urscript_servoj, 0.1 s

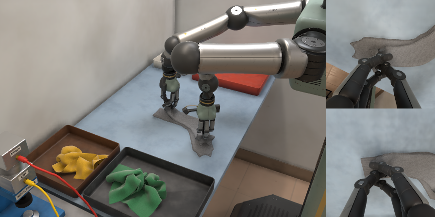R joints 86 -16 -123 37 -66 23 -31, 619 52 57, 0 -1 -100, -100 0 0, 0, tips 0 5 141, 23 -15 138, 0 17 152, -23 -16 138. L joints 95 35 -123 122 -62 -12 -65, 394 170 57, 0 0 -100, 53 -85 0, 0, tips 0 -7 141, 23 16 138, 0 -19 152, -23 16 138. Torso joints 780. Base. Camera 18 1227 933, 39 -73 -56, -88 -47 0
servoj([1.5050, -0.2822, -2.1544, 0.6417, -1.1598, 0.3972, -0.5474]) # right
rq_move(255) # right
set_thumb([0.000, 0.005, 0.141]) # right
set_index([0.023, -0.015, 0.138]) # right
set_middle([0.000, 0.017, 0.152]) # right
set_ring([-0.023, -0.016, 0.138]) # right
servoj([1.6615, 0.6135, -2.1478, 2.1255, -1.0806, -0.2011, -1.1384]) # left
rq_move(255) # left
set_thumb([0.000, -0.007, 0.141]) # left
set_index([0.023, 0.016, 0.138]) # left
set_middle([0.000, -0.019, 0.152]) # left
set_ring([-0.023, 0.016, 0.138]) # left
set_torso([0.780])
set_base([0.000, 0.000, 0.0000])

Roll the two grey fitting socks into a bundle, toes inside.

servoj([1.4499, -0.3704, -2.2557, 0.4751, -1.1358, 0.4905, -0.5768]) # right
set_thumb([0.000, 0.025, 0.125]) # right
set_middle([0.000, -0.019, 0.135]) # right
servoj([1.6389, 0.6260, -2.1613, 2.0984, -1.0603, -0.2189, -1.1779]) # left
set_thumb([0.000, -0.026, 0.125]) # left
set_middle([0.000, 0.016, 0.135]) # left
set_base([0.000, 0.000, 0.0002])
